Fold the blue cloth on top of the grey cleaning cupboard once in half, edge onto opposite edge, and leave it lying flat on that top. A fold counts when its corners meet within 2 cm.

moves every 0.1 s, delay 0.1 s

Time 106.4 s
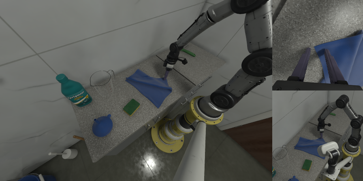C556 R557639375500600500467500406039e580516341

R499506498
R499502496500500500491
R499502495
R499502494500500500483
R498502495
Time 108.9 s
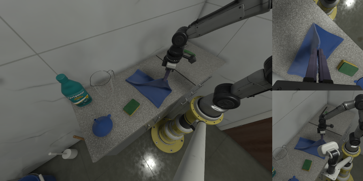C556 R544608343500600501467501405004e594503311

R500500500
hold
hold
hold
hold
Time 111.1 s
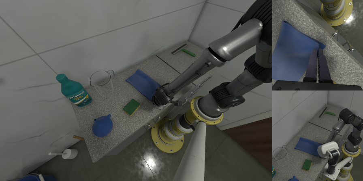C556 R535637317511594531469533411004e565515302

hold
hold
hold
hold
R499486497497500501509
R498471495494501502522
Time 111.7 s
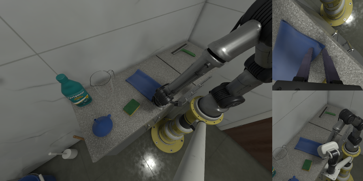C556 R535637316511595530469532410027e565515301

R498462498493504503500
R499459502492508504515
R500459508491510505500
R501460514490512505511
R501463519491512504500
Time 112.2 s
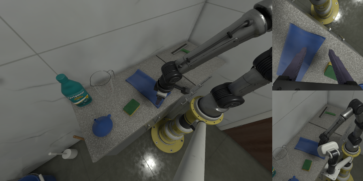C556 R534615318505599514456515412069e583506306

R501466521492511504508
R502471520493509503500
R501477517495508503500
R501487509
R500496503499501500500
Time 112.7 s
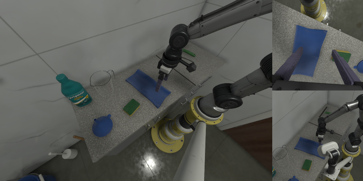C556 R535599328500600500440500420080e596502308

hold
hold
hold
hold
hold
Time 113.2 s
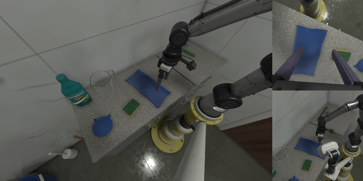C556 R535599328500600500440500420080e596502308

hold
hold
hold
hold
hold
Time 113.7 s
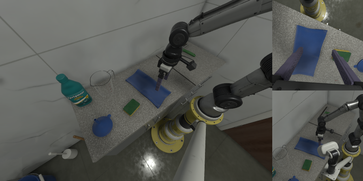C556 R535599328500600500440500420080e596502308

done
